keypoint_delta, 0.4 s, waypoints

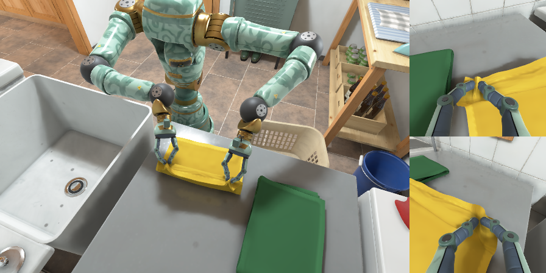R -86 470 302, 12 47 -87, -95 -20 -24, 1, tips 0 -4 98, 0 8 98. L 70 470 254, -33 56 -76, -85 18 49, 1, tips 0 5 97, 0 -7 98. Camera 1405, 1 78 63, 100 -2 0

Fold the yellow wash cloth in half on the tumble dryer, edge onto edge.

R528531569485464480495460484t500517489i500475485 L535531571479465488468461490t500484490i500525485
